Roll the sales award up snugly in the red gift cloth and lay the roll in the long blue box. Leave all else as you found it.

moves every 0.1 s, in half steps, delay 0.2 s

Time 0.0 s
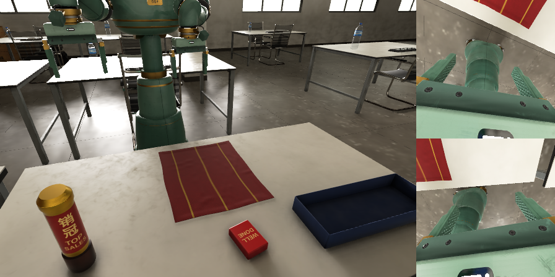C529 R413539414499600501410500455110e405497485 L485554468500600500410500455110e493500540

hold
R498500499499498502500
R491500495496494505500
R477500488493486515500
R462498481488478523500
R449492470485468533500
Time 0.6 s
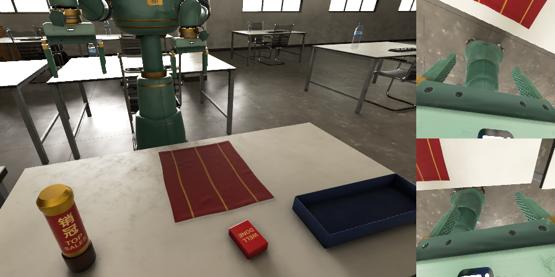C529 R411540413496600499412496453110e405497485 L485554468500600500410500455110e493500540

R439484461483456545500e484506503
R434476451480446554500e483506507
R436460441478438565500e474508508
R441442432481430576500e468508506
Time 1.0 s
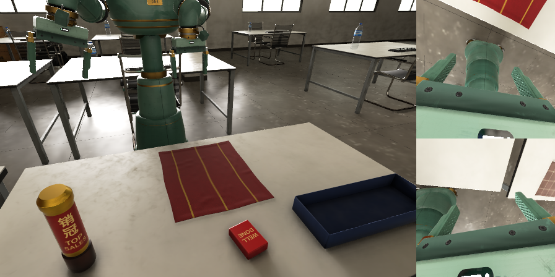C529 R400537406471594483434467433110e401498485 L485554468500600500410500455110e493501540

R456426429482424587500e465508509
R481408424484418598500e462508513
R515400429487414608500e458508511
R545408441494410618500e453510516
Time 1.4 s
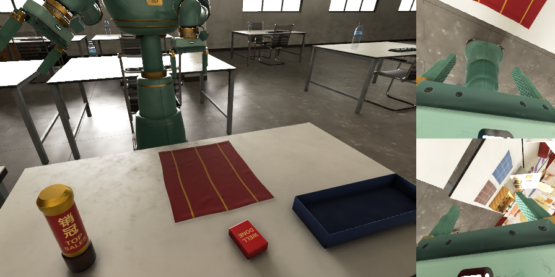C529 R389524390443562446506438422110e395500487 L485554468500600500410500455110e493500540

R562438460507412631500e447508520
R568464474511420643500e446506522
R569460483504430647500e451504520
R575440489488442644500e461502516
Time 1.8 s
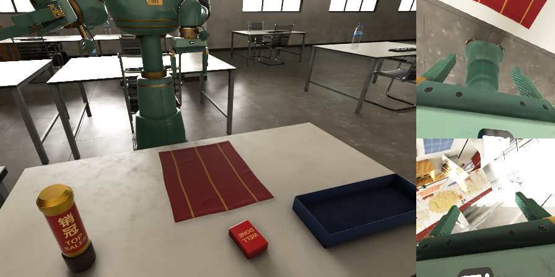C529 R400507379458513410589487456110e386501489 L485554468500600500410500455110e493500540

R585436499477450640500e470500513
R589462511475456637500e473500512
R588496521477460638500e472500509
R580528527480464637500e472498509
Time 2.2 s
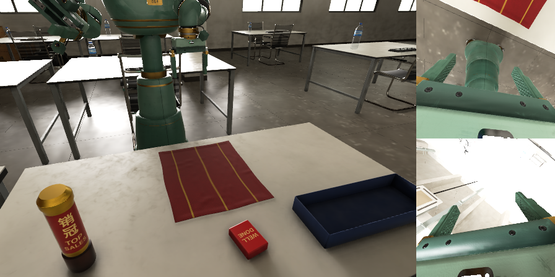C529 R417497378503481402562577487110e378502493 L485554468500600500410500455110e493500540

R562556529481468633500e472498508
R541578528485470626500
R516590527488474618500
R494592523490478611500
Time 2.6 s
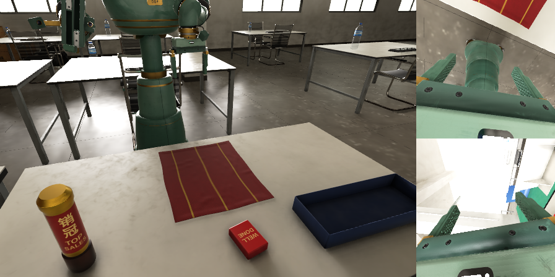C529 R432505384544492411472593478110e374502495 L485554468500600500410500455110e493500540

R478588520494482599500
R469578517496484587500
R460568512498486575500
R459556509501490561500
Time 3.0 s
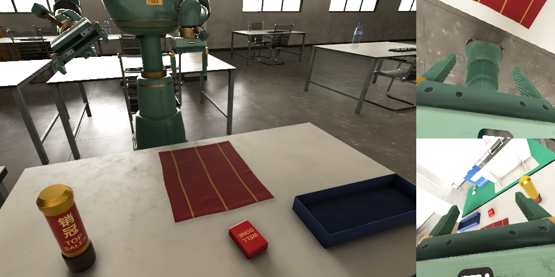C529 R430524388551526418418544463110e370502498 L485554468500600500410500455110e493501540

R461542508501494549500
R471528505501496536500
R484514503499496521500
R493504502
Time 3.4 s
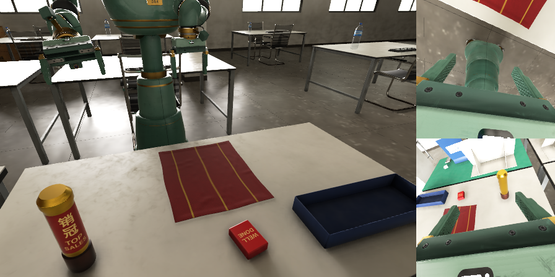C529 R421536390541545421410506457110e368501498 L485554468500600500410500455110e493501540

hold
hold
hold
hold
hold
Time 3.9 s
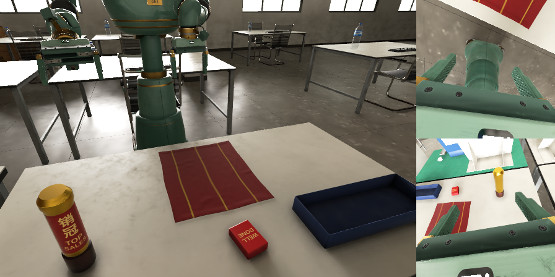C529 R419537390539547421411500455110e367501498 L485554468500600500410500455110e493501540

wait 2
L503500503500504500500
L509502505500510500500
L514506509500516500500
L519508513500520500500
L524510516500526500500
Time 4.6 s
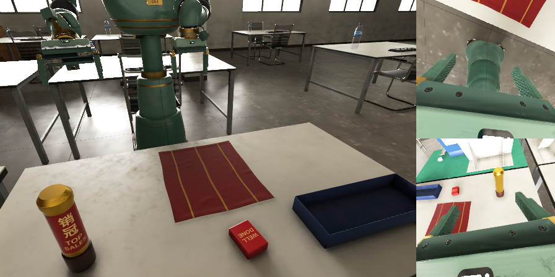C529 R420537390539547421411500455110e367501498 L486554469500600500409500459110e494501540

L528510518500530500500
L528510518500530500500
L528510516500532500500
L528512516500532500500
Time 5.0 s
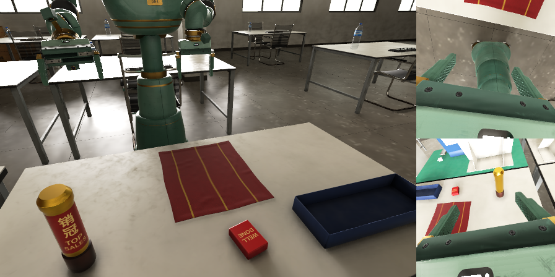C529 R420537390539547421411500455110e367501498 L491556472500600500403500477110e500501543

L530512518500530500500
L530512518500530500500
L530510516500532500500
L528510516500532500500
